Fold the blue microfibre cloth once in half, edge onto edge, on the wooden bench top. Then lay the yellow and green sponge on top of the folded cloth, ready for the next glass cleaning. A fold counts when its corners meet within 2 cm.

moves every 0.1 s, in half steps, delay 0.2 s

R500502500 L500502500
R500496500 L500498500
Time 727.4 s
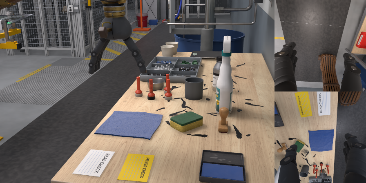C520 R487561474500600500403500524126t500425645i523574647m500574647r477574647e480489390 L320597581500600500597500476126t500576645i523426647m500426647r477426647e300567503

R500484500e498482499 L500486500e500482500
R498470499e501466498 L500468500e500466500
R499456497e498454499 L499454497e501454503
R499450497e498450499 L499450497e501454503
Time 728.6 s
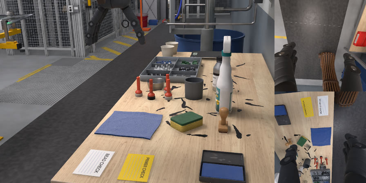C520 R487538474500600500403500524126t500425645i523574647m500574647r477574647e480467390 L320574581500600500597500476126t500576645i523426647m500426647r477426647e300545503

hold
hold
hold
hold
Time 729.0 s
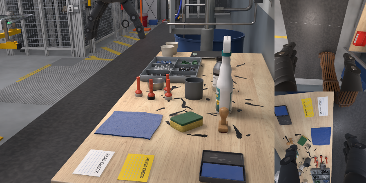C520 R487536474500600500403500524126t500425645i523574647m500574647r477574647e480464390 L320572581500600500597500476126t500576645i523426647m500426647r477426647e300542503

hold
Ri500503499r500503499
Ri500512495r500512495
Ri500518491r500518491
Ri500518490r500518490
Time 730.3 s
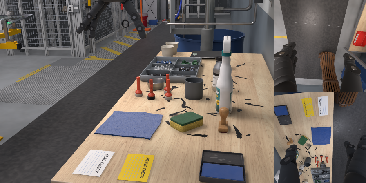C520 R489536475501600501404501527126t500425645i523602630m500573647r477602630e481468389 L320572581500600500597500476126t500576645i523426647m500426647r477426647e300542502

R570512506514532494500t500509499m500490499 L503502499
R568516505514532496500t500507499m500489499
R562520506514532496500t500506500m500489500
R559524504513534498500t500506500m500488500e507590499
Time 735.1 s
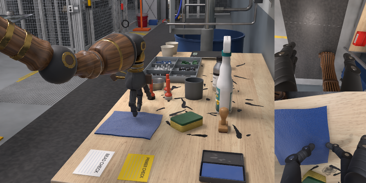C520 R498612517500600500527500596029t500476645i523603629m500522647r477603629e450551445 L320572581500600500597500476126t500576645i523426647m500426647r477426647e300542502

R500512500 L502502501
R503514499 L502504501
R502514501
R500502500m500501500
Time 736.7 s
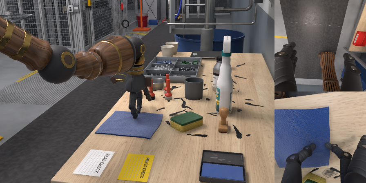C520 R498614516500600500527500596022t500480645i523603629m500519646r477603629e450550445 L320572581500600500597500476126t500576645i523426647m500426647r477426647e300542503

Rt500505500m500495500
Rt500505500
Rt500505500m500496500
Rt500505500m500496500
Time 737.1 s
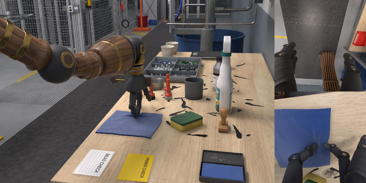C520 R498614516500600500527500596012t500484645i523603629m500514646r477603629e450551445 L320572581500600500597500476126t500576645i523426647m500426647r477426647e300542503

Rt500505500m500496500
Rt500505500m500496500
Rt500505500m500495500
Rt500501500
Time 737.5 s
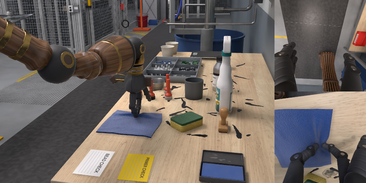C520 R498614516500600500527500596004t500488645i523603629m500511646r477603629e450551445 L320572581500600500597500476126t500576645i523426647m500426647r477426647e300542503

Rm500495500
R500510500t500504499m500496499
Rt500511495i500498502m500486493r500498502
R502510496t500517492i500494505m500476487r500494505 L503502499
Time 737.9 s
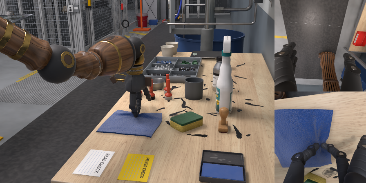C520 R498614516500600500527500596002t500489645i523603629m500509647r477603629e450551445 L320572581500600500597500475126t500576645i523426647m500426647r477426647e300542503

R500510500499500502500t500520490i500492507m500472483r500492507 L499502502
Ri500493506r500493506
Ri500494505r500494505
Ri500493505r500493505
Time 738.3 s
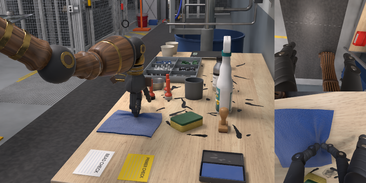C520 R498614516500600500527500596000t500491645i523597634m500508646r477597634e450550446 L320572581500600500597500476126t500576645i523426647m500426647r477426647e300542503

hold
hold
R501496498i500497502r500497502 L504504500
R500488496i500497502r500497502
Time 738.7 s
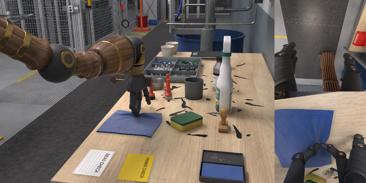C520 R498614516500600500527500596000t500491645i523590639m500508646r477590639e450550446 L320572581500600500597500476126t500576645i523426647m500426647r477426647e300542503

R499484488i500497502r500497502
R495484479 L498500499
R492486468
R490492460
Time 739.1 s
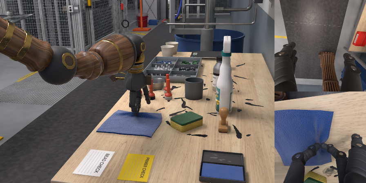C520 R498611515500600500527500596000t500491645i523587641m500508646r477587641e451552442 L320572581500600500597500476126t500576645i523426647m500426647r477426647e300542503

R486498454
R485502451
R487504452
R487504452
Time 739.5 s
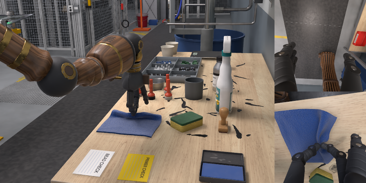C520 R495609506500600500527500596000t500491645i523586642m500508646r477586642e453558429 L320572581500600500597500476126t500576645i523426647m500426647r477426647e300542503

R488504459
R488502467
R494502477
R496504486
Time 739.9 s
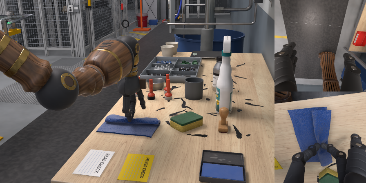C520 R492610497500600500527500596000t500491645i523586642m500508646r477586642e456560418 L320572581500600500597500476126t500576645i523426647m500426647r477426647e300542503

R498502492
L501502498
R501502498 L502502501
L502504501
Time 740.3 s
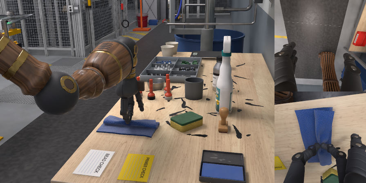C520 R491610494500600500527500596000t500491645i523586642m500508646r477586642e456560416 L320572581500600500597500476126t500576645i523426647m500426647r477426647e300542502

hold
hold
hold
hold
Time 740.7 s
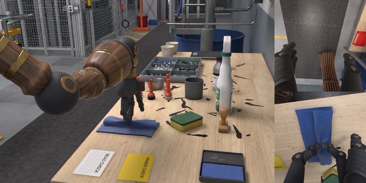C520 R492610494500600500527500596000t500491645i523586642m500508646r477586642e456560416 L320572581500600500597500475126t500576645i523426647m500426647r477426647e300542503

R497504501
hold
hold
hold
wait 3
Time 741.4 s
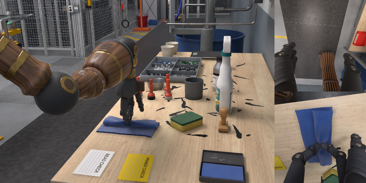C520 R491610494500600500527500596000t500491645i523586642m500508646r477586642e456560416 L320572581500600500597500476126t500576645i523426647m500426647r477426647e300543503

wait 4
Rm500473485
Rt500508495i500504497m500485491r500504497
Rt500488500i500508495m500508499r500508495
Rt500474500i500514489m500525500r500514489
Rt500472500i500513490m500529501r500513490
Rm500523501
Rt500489500i500505496m500510500r500505496
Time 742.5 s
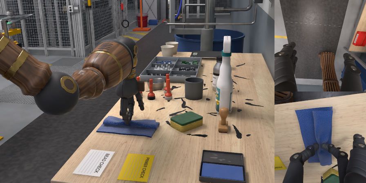C520 R491610494500600500527500596034t500474645i523598633m500525646r477598633e456560416 L320572581500600500597500476126t500576645i523426647m500426647r477426647e300543503

Rt500496500
hold
R501500498 L499500497
hold
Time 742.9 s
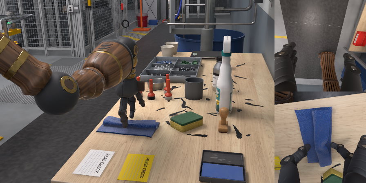C520 R491610493500600500527500596054t500463645i523602629m500535646r477602629e456560416 L320572581500600500597500475126t500576645i523426647m500426647r477426647e300543502

R499502502
R498502504
hold
R498502492
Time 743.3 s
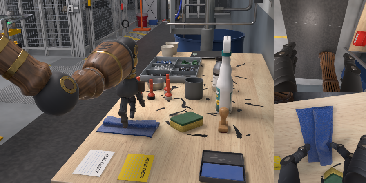C520 R491610494500600500527500596054t500463645i523603629m500535646r477603629e456560416 L320572581500600500597500476126t500576645i523426647m500426647r477426647e300543503

R495502479
R492504464
R488504450
R484504441
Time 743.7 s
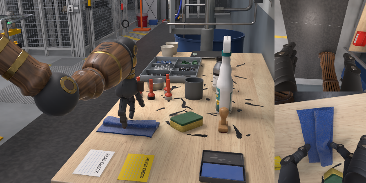C520 R491610491500600500527500596054t500463645i523603629m500535646r477603629e457560411 L320572581500600500597500476126t500576645i523426647m500426647r477426647e300543503

R482500440
R485494449
R488484459
R492466473
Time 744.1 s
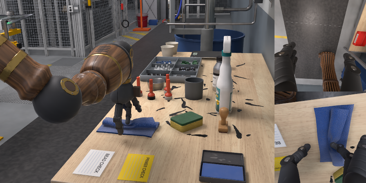C520 R487610479500600500527500596054t500463645i523603629m500535646r477603629e463555396 L320572581500600500597500476126t500576645i523426647m500426647r477426647e300543503

R494448481
R497432489
R498428495
R500454500
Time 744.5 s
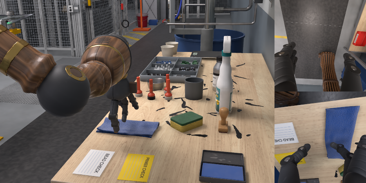C520 R486601474500600500527500596054t500463645i523603629m500535646r477603629e470545389 L320572581500600500597500476126t500576645i523426647m500426647r477426647e300543503

R500486500
hold
hold
hold
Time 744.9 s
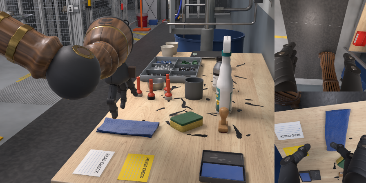C520 R486592473500600500527500596054t500463645i523603629m500535646r477603629e473540388 L320572581500600500597500476126t500576645i523426647m500426647r477426647e300543503

hold
R515490506503496499500t500491500m500508500 L498500499
R533478515505492496500t500484500m500516500
R558476527507486492500 L502502501
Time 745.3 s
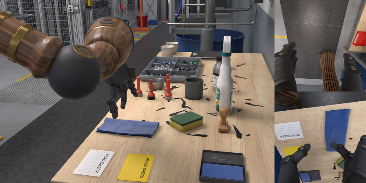C520 R486593474500600500527500596055t500463645i523603629m500535646r477603629e473540389 L320572581500600500597500476126t500576645i523426647m500426647r477426647e300543502

R580482534509482491500
R590488535510478490500
R592492531508476489500m500501500
R590494528507474488500
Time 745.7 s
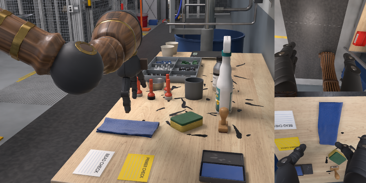C520 R500587480504600506515493599084t500449645i523603629m500550647r477603629e474540395 L320572581500600500597500476126t500576645i523426647m500426647r477426647e300542503

R586498526505472487500
R580506525502470488500
R575510522499470488500
R567516518497470489500
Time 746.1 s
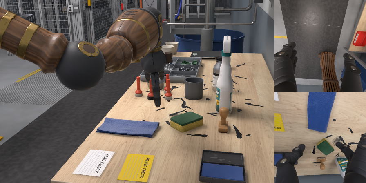C520 R519586486510599512495489599085t500448645i523603629m500551646r477603629e473541406 L320572581500600500597500476126t500576645i523426647m500426647r477426647e300543503

R558520515497468489500
R547526514496466491500
R538530514492466493500
R526534514491466495500
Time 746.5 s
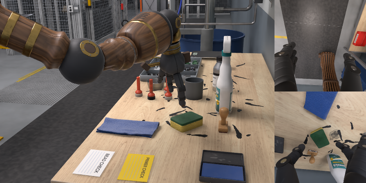C520 R533590490513598513471492595086t500448645i523603629m500551646r477603629e471541418 L320572581500600500597500476126t500576645i523426647m500426647r477426647e300543503

R517538514493468496500
R509540512493474496500
R505536507495482497500
R501522503
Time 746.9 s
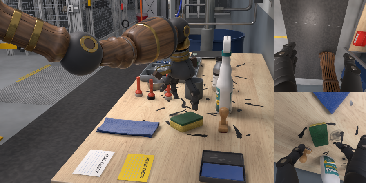C520 R539597493512599510448498585086t500448645i523603629m500551646r477603629e469539429 L320572581500600500597500476126t500576645i523426647m500426647r477426647e300543502

hold
hold
R500502500500500500500
R500502500
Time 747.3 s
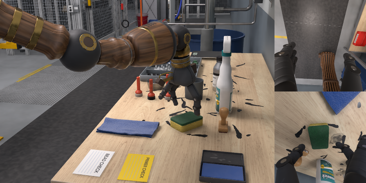C520 R539601494513599509443500582086t500448645i523603629m500551646r477603629e468539431 L320572581500600500597500476126t500576645i523426647m500426647r477426647e300543503

R500506500
R501526498
R502548496500498500500
R503550499
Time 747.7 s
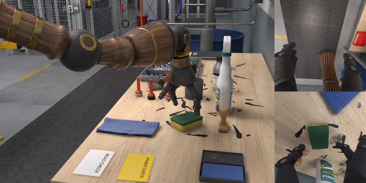C520 R539602494513599509443500582086t500448645i523603629m500551646r477603629e468539431 L320572581500600500597500476126t500576645i523426647m500426647r477426647e300543503

R502540501
R502530501
R500522500 L499500497
R500512500
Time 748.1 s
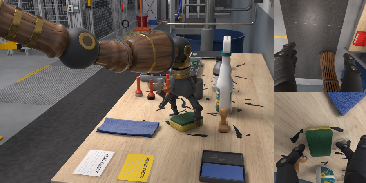C520 R539611493512599509443500582086t500448645i523603629m500551646r477603629e466538435 L320572581500600500597500475126t500576645i523426647m500426647r477426647e300543502

R501506503 L497502501
hold
hold
hold
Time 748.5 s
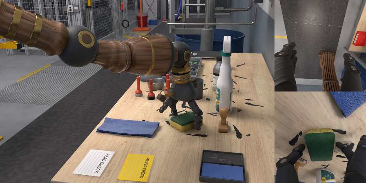C520 R539613494513599509442500582086t500448645i523603629m500551646r477603629e466537437 L320572581500600500597500476126t500576645i523426647m500426647r477426647e300543503

hold
R503500495
R504502493
R505502496
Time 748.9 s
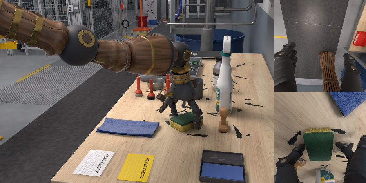C520 R539613494513599509442500582086t500448645i523603629m500551646r477603629e466538437 L320572581500600500597500476126t500576645i523426647m500426647r477426647e300543503

hold
hold
hold
Rt500509500m500491500
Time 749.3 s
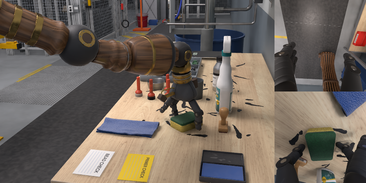C520 R540613493513599509442500582086t500448645i523603629m500551646r477603629e466537437 L320572581500600500597500476126t500576645i523426647m500426647r477426647e300543503

Rt500513500m500488500
Rm500488500
Rm500488500
Rt500504500m500495500
Rt500503500m500495500
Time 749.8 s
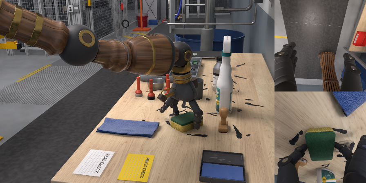C520 R540613493513599509442500582064t500458645i523603629m500540647r477603629e466537437 L320572581500600500597500476126t500576645i523426647m500426647r477426647e300543503

Rt500504500m500495500
Rt500505500
Rm500495500
Rt500505500
Rt500505500
Rt500501500m500498500
Rt500505499i500499501m500492499r500499501
Rt500509498i500496503m500486497r500496503
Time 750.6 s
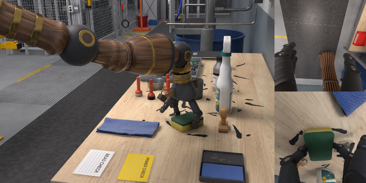C520 R540613493513599509442500582056t500462645i523602629m500536647r477602629e466537437 L320572581500600500597500476126t500576645i523426647m500426647r477426647e300543503

Rt500511498i500492506m500483496r500492506
Rt500511498m500484496
Rt500510498i500494505m500486497r500494505
Rt500508499i500493504m500491499r500493504
Rt500505500i500493504m500494500r500493504
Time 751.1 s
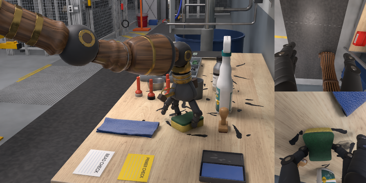C520 R540613493513599509443500582042t500467644i523595635m500527645r477595635e466537437 L320572581500600500597500476126t500576645i523426647m500426647r477426647e300543503

Rt500504500i500494504m500497500r500494504
Rt500503500i500496503m500497500r500496503 L499500497
Rt500503500i500501500r500501500
R501502498t500502500i500504498m500497500r500504498
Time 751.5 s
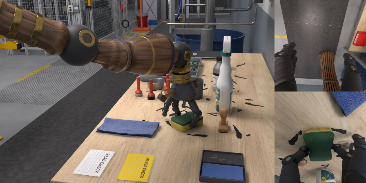C520 R540613493513599509442500582043t500468645i523588640m500529647r477588640e466537437 L320572581500600500597500476126t500576645i523426647m500426647r477426647e300543502

Ri500506496r500506496
R500496500i500506495m500497499r500506495 L502502501
R498482499i500506495r500506495
R496464498500502500500t500502500
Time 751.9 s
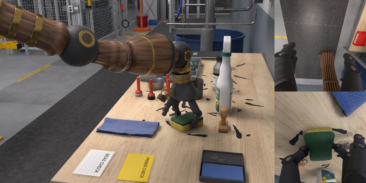C520 R540613493513599509443500582047t500466645i523592637m500531647r477592637e466538436 L320572581500600500597500475126t500576645i523426647m500426647r477426647e300542503

R489448499500506500500i500505497r500505497
R475444505499514502500i500503498r500503498
R457456509499524502500m500496499
R444472511501532503500i500501499r500501499
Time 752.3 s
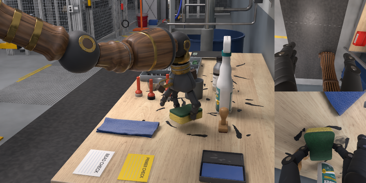C520 R537602493513599508447500585048t500466646i523599632m500532647r477599632e468541429 L320572581500600500597500476126t500576645i523426647m500426647r477426647e300542503

R438482510500534504500
R435486506498534504500
R433492502497534501500i500501499r500501499
R431496497499534502500
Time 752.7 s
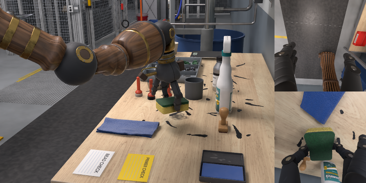C520 R524597495514599504470500595049t500466646i523600632m500533647r477600632e466547424 L320572581500600500597500476126t500576645i523426647m500426647r477426647e300543503

R429498493499536502500
R430498492499536502500
R429502489500534500500
R429506484500534500500
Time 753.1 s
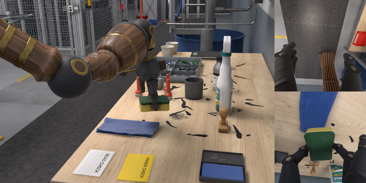C520 R509596494514599500496500600050t500466646i523600631m500533647r477600631e463553418 L320572581500600500597500476126t500576645i523426647m500426647r477426647e300543503

R428510482500534500500
R439516483500530500500
R455522487500522500500
R473522492500514500500
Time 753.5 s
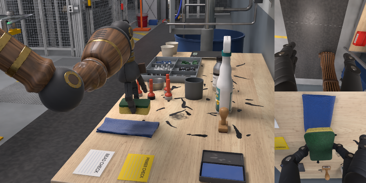C520 R493598490515599497523500597050t500466646i523600631m500533647r477600631e459558412 L320572581500600500597500476126t500576645i523426647m500426647r477426647e300543503

hold
hold
hold
hold
